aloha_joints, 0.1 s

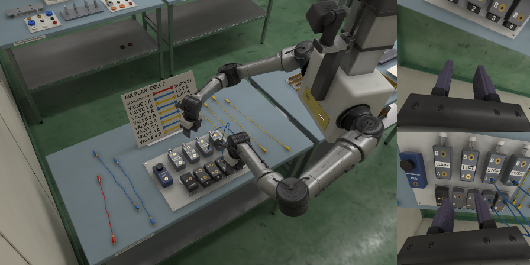R joints 56 27 -58 83 58 -100 -80, 583 -168 229, 0 0 -100, -82 -57 0, 38. L joints 79 28 -100 109 76 -79 20, 447 72 229, 0 0 -100, -89 -47 0, 38. Torso joints 535. Base. Camera 853 834 1422, -19 -63 -76, -97 25 4
[1.379, 0.491, -1.744, 1.896, 1.325, -1.382, 0.356, 0.40, 0.976, 0.464, -1.004, 1.454, 1.011, -1.745, -1.395, 0.40, 0.535, 0.000, 0.000, 0.000]

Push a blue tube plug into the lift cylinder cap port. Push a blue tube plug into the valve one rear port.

[1.381, 0.490, -1.742, 1.891, 1.326, -1.382, 0.352, 0.40, 0.980, 0.462, -1.003, 1.446, 1.010, -1.744, -1.399, 0.40, 0.535, 0.014, 0.004, -0.007]
